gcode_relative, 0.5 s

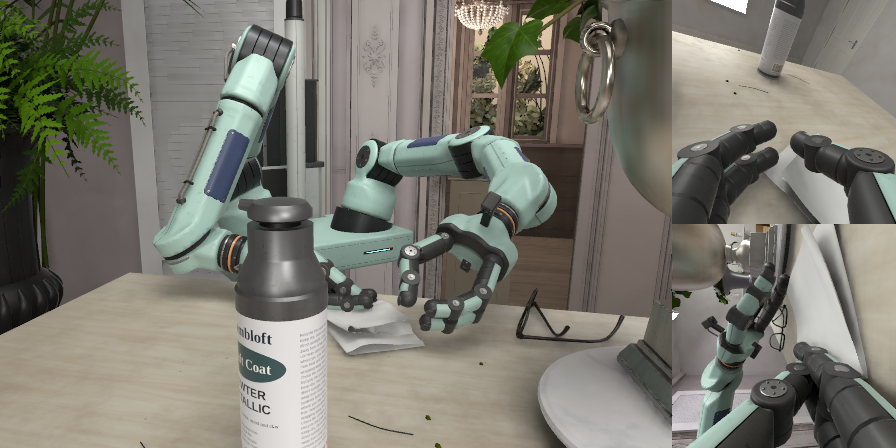R 675 -260 41, 71 69 -15, -10 -11 -99, 0, tips 0 23 176, 15 20 190, -15 21 190. L 818 -253 55, 24 -89 -38, -82 -39 41, 12, tips 0 18 177, 15 -17 178, -15 -17 178. Camera 1300 -670 294, -84 50 -22, 52 86 0

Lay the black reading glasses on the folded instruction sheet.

T1 G91 G1 X-6.4 Y-18.8 Z46.3 A-0.1 B-0.1 C-5.2 S0.0
T1 M100 (index) 0.0 22.3 7.7
T1 M100 (middle) 0.0 22.9 8.3
T2 G91 G1 X1.4 Y37.0 Z44.9 A19.6 B-19.1 C5.8 S26.5
T2 M100 (thumb) 0.0 5.8 -0.1
T2 M100 (index) 0.0 -6.6 -0.2
T2 M100 (middle) 0.0 -6.4 0.3
